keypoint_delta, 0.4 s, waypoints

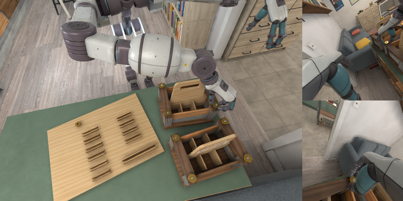R 261 612 327, 1 100 0, 83 0 -56, 18, tips 18 39 153, 34 73 154, 9 81 154. L 478 477 606, 1 100 0, -34 0 94, 119, tips 21 14 152, 30 -130 154, 6 -130 154. Camera 1523, -6 86 50, 100 7 0

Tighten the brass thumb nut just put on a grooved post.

R501498498518501495481501502t509532488i497486495m499485494 L500500499
